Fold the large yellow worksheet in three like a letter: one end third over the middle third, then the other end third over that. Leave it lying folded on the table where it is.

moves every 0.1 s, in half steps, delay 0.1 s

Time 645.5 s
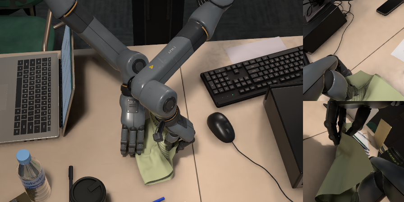C554 R488793435490599495503496400096t517487622i529606623m506607625r482607621e429688493 L512784417467594498406467496000t514459623i524450625m506448627r487452621e545715497

hold
hold
R500500500 L501500502
hold
hold
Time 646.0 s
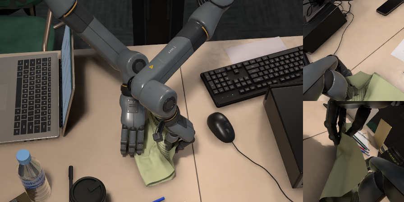C554 R488793435490599495503496400096t517487622i529606623m506607625r482607621e429688493 L512784417467594498406467496000t514459623i524450625m506448627r487452621e545715497

hold
hold
L500498500
hold
hold
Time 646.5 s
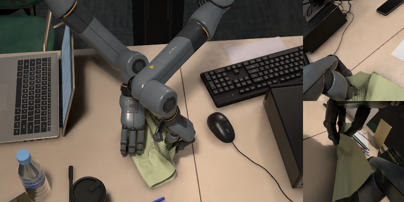C554 R488793435490599495503496400096t517487622i529606623m506607625r482607621e429688493 L512784417467594498406467496000t514459623i524450625m506448627r487452621e545715497

hold
hold
hold
hold
hold
